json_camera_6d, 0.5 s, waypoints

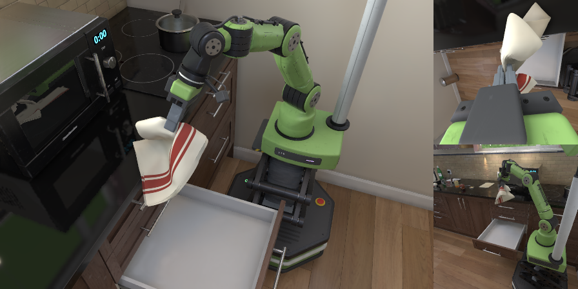R -112 -49 833, -41 80 45, 25 -38 89, 6. Camera 1142, -1 -71 -70
{"arm": {"position": [-0.112, -0.049, 0.833], "rotation": [-0.881, -0.472, 0.044, 0.246, -0.376, 0.893], "gripper": 0.006}}

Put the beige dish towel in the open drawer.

{"arm": {"position": [-0.058, 0.043, 0.774], "rotation": [-0.903, -0.412, 0.122, 0.242, -0.255, 0.936], "gripper": 0.006}}
